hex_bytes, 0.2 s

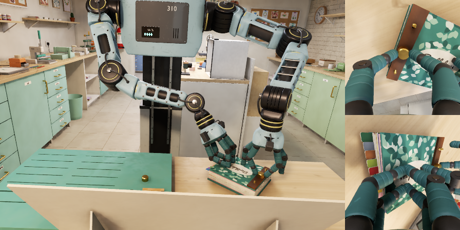R 198 394 678, 51 77 -39, 61 -64 -47, 0, tips 18 0 127, 19 7 132, -19 8 133, -19 1 128. L 288 380 621, 0 100 1, -94 -1 35, 16, tips 19 17 132, 19 -15 132, -19 -56 131, -19 56 131. Base. Camera 441, 1 33 94, 100 -4 0

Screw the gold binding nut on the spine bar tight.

800800800800800800FF780080080080080080080080080080080080080E7B07FE7FF7FBBF4FF98017B57EE800800800800800800800800800800800800
